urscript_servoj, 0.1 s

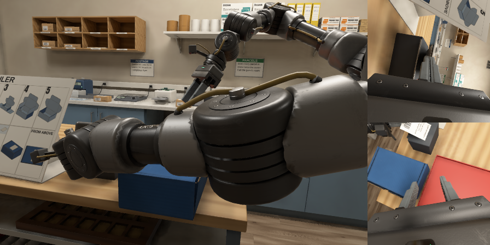R joints 126 39 -123 116 -44 -4 -46, 590 -198 212, 50 31 -81, 53 -85 0, 50. L joints 72 11 -81 38 -14 30 -33, 808 14 105, 48 -85 -21, 0 -24 97, 0. Torso joints 753. Base. Camera 446 566 298, 20 -96 -20, -98 -21 4
servoj([2.1960, 0.6822, -2.1399, 2.0180, -0.7705, -0.0677, -0.7973]) # right
rq_move(139) # right
servoj([1.2613, 0.1976, -1.4064, 0.6708, -0.2417, 0.5246, -0.5684]) # left
rq_move(254) # left
set_torso([0.753])
set_base([0.000, 0.000, 0.0000])

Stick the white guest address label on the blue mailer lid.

servoj([1.2830, 0.2175, -1.4062, 0.7143, -0.2640, 0.4954, -0.5580]) # left
set_base([0.000, 0.000, 0.0001])
